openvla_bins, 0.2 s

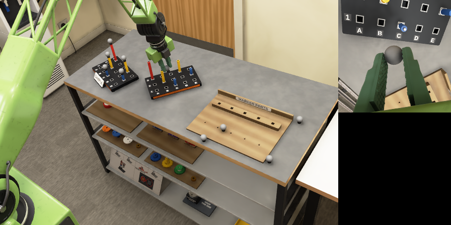R -8 -188 1522, 25 62 75, 74 -62 27, 22. Base. Camera 1034, -15 -72 -68

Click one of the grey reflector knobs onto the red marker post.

114 115 136 140 122 139 0 128 128 128
